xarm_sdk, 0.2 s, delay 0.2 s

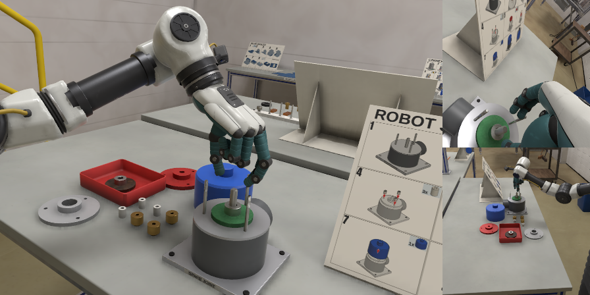R 520 -624 165, 0 0 -100, 15 -99 0, 39, tips 15 20 124, 24 73 125, 6 74 125, -10 40 66, -22 39 59. Base. Camera 80 -902 387, 77 54 -33, 60 -80 8
arm.set_servo_cartesian([520.0, -623.8, 165.1, 179.9, 0.1, 8.7])
arm.set_gripper_position(343)
arm.move_thumb(14.7, 20.1, 124.0)
arm.move_index(23.6, 73.4, 125.0)
arm.move_middle(6.3, 74.2, 125.3)
arm.move_ring(-9.7, 40.1, 66.0)
arm.move_little(-21.5, 38.9, 59.5)
base.move(0.0, 0.0, 0.0)

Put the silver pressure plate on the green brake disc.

arm.set_servo_cartesian([517.6, -588.7, 180.7, 180.0, 0.2, 19.0])
arm.set_gripper_position(497)
arm.move_thumb(14.7, 11.1, 124.0)
arm.move_index(23.6, 82.4, 125.0)
arm.move_middle(6.3, 82.2, 125.2)
arm.move_ring(-9.7, 40.6, 65.8)
arm.move_little(-21.4, 39.0, 59.6)
base.move(-0.1, 0.0, 0.0)
